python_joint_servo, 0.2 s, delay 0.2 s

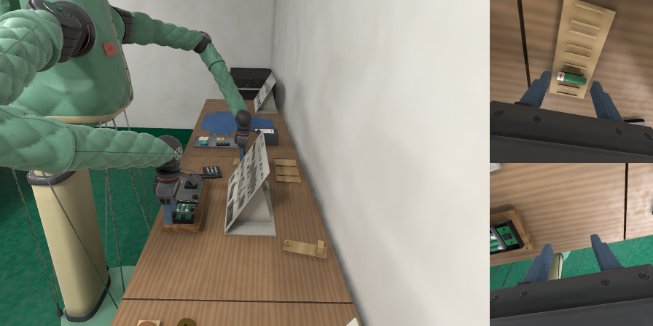R joints 56 79 -99 138 -127 68 -113, 398 -361 182, 0 0 -100, 0 -100 0, 60. L joints 76 59 -122 103 -111 50 -133, 616 406 44, 0 0 -100, -12 -99 0, 64. Torso joints 932. Base. Camera 603 -1183 745, 2 91 -42, 100 0 3
right.servo_j([0.985, 1.379, -1.728, 2.401, -2.225, 1.188, -1.981])
right.gripper.move(0.060)
left.servo_j([1.331, 1.025, -2.137, 1.798, -1.944, 0.865, -2.313])
left.gripper.move(0.064)
torso.move(0.932)
base.move(0.000, 0.000, 0.000)

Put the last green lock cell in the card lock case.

right.servo_j([0.984, 1.378, -1.729, 2.400, -2.226, 1.187, -1.980])
left.servo_j([1.322, 1.009, -2.154, 1.783, -1.953, 0.843, -2.317])
